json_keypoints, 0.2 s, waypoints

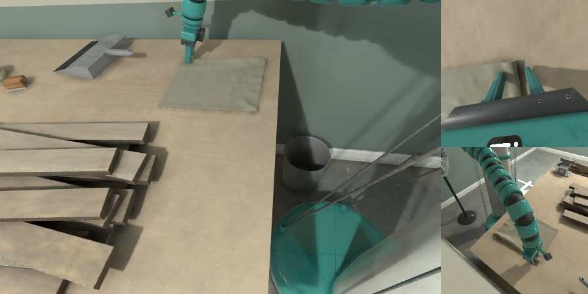R 778 137 843, 19 20 -96, 72 -69 0, 43. Camera 15 465 1318, 55 -29 -79, -56 -82 -9
{"arm": {"points": [755.3, 113.2, 958.4, 755.5, 158.7, 843.0, 801.0, 115.3, 843.1]}}

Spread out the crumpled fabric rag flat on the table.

{"arm": {"points": [755.3, 113.3, 958.3, 758.4, 156.0, 842.9, 798.1, 118.1, 843.0]}}
